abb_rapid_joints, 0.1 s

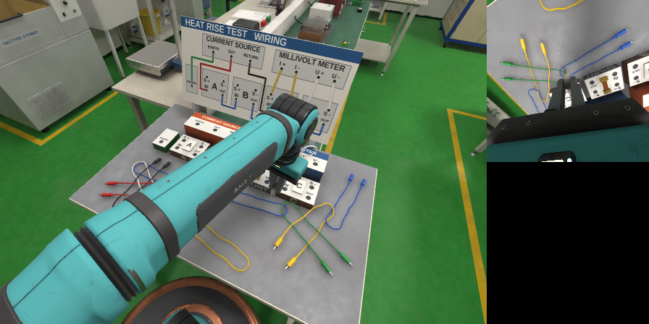R joints 26 -17 115 0 83 -2, 434 -185 969, -2 0 -100, 41 91 0, 12. Camera 67 -167 1484, 64 13 -76, 21 -98 2
MoveAbsJ [26.3,-17.0,114.7,-0.3,83.3,-2.3], vmax, fine, tool0;
g_MoveTo 11.7;

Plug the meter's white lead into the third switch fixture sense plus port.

MoveAbsJ [24.4,-18.9,114.4,-2.4,70.9,10.1], vmax, fine, tool0;
g_MoveTo 0.0;
